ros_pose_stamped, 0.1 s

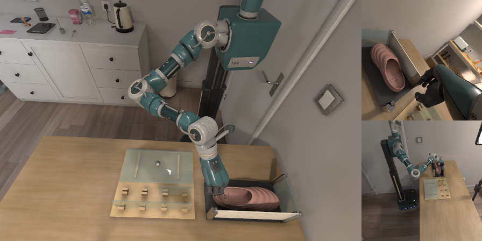R 545 -195 197, 1 2 -100, 95 32 1, 21, tips 15 29 124, 21 65 126, 4 65 125, -13 65 122, -28 67 109. Base. Camera 739 -377 802, -62 13 -77, 14 99 5
pose: {position: {x: 0.5455, y: -0.1947, z: 0.1969}, orientation: {x: -0.584, y: -0.812, z: -0.011, w: 0.003}}
gripper: {position: 0.0211}
thumb: {thumb_x: 0.0154, thumb_y: 0.0288, thumb_z: 0.1243}
index: {index_x: 0.0206, index_y: 0.0647, index_z: 0.1259}
middle: {middle_x: 0.0039, middle_y: 0.0651, middle_z: 0.1254}
ring: {ring_x: -0.0130, ring_y: 0.0650, ring_z: 0.1216}
little: {little_x: -0.0278, little_y: 0.0670, little_z: 0.1087}
base: {forward: 0.0000, left: 0.0000, turn_left: 0.000}

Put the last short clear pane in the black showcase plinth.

pose: {position: {x: 0.5347, y: -0.2502, z: 0.1964}, orientation: {x: -0.672, y: -0.740, z: -0.002, w: 0.003}}
gripper: {position: 0.0212}
thumb: {thumb_x: 0.0154, thumb_y: 0.0289, thumb_z: 0.1243}
ring: {ring_x: -0.0130, ring_y: 0.0652, ring_z: 0.1217}
